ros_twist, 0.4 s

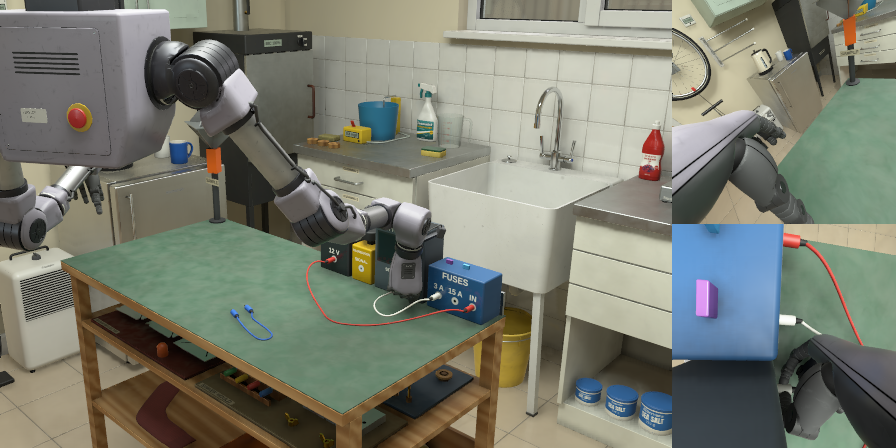R 493 -514 34, 69 36 -62, -57 -25 -78, 0, tips 13 35 108, 22 54 110, 5 45 62, -12 43 56, -28 40 51. L 501 329 188, 11 -13 -99, -83 -56 -2, 96, tips 15 12 123, 26 -105 124, 5 -106 125, -16 -106 122, -40 -102 103. Base. Camera -1112 -762 741, 92 24 -32, 25 -97 0

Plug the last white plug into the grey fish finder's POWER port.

right_twist: {linear: {x: -0.001, y: -0.004, z: 0.008}, angular: {x: 0.00, y: 0.00, z: 0.00}}
right_gripper: {position: 0.003}
right_thumb: {thumb_x: -0.009, thumb_y: -0.027, thumb_z: 0.011}
right_index: {index_x: 0.001, index_y: 0.026, index_z: 0.015}
right_middle: {middle_x: 0.000, middle_y: 0.000, middle_z: 0.000}
right_ring: {ring_x: 0.000, ring_y: 0.000, ring_z: 0.000}
right_little: {little_x: 0.000, little_y: 0.000, little_z: 0.000}
left_twist: {linear: {x: 0.000, y: 0.000, z: 0.000}, angular: {x: 0.00, y: 0.00, z: 0.00}}
left_gripper: {position: 0.096}
left_thumb: {thumb_x: 0.000, thumb_y: 0.000, thumb_z: 0.000}
left_index: {index_x: 0.000, index_y: 0.000, index_z: 0.000}
left_middle: {middle_x: 0.000, middle_y: 0.000, middle_z: 0.000}
left_ring: {ring_x: 0.000, ring_y: 0.000, ring_z: 0.000}
left_little: {little_x: 0.000, little_y: 0.000, little_z: 0.000}
cmd_vel: {linear: {x: 0.000, y: 0.000}, angular: {z: 0.000}}
